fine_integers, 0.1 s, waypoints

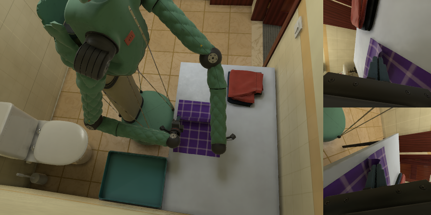R 409 -170 48, -13 85 -50, -13 49 86, 2. L 659 -125 49, -17 85 -49, 10 -48 -87, 2. Base. Camera 645 -665 1547, -23 33 -92, 94 33 -11
40928,-17019,4774,2713,-26697,-15404,179,65861,-12475,4889,-20768,-2114,1219,202,0,0,0

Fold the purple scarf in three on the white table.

41095,-17708,4868,2729,-26681,-15389,1679,65896,-13022,4888,-20835,-2099,1203,1419,10,56,0
